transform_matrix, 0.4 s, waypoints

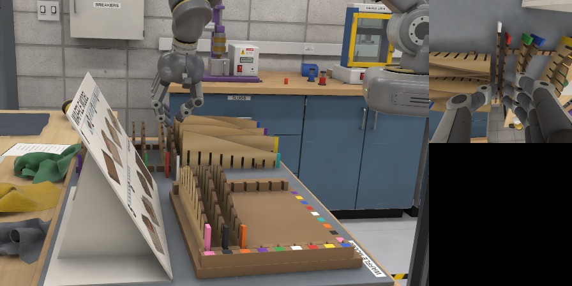R 634 148 155, 20 -28 -94, 91 40 8, 11, tips 0 -18 176, 30 16 178, 0 16 178, -30 16 178. Base. Camera 275 1353 428, 19 -94 -27, -98 -21 5
matrix: -0.351 0.914 0.203 0.634 0.875 0.397 -0.278 0.148 -0.335 0.080 -0.939 0.155; gripper: 0.011; thumb: 0.000 -0.018 0.176; index: 0.030 0.016 0.178; middle: 0.000 0.016 0.178; ring: -0.030 0.016 0.178
base: 0.000 0.000 0.000

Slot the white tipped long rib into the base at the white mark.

matrix: -0.346 0.915 0.209 0.652 0.863 0.397 -0.313 0.096 -0.369 0.072 -0.927 0.128; ring: -0.030 0.015 0.178
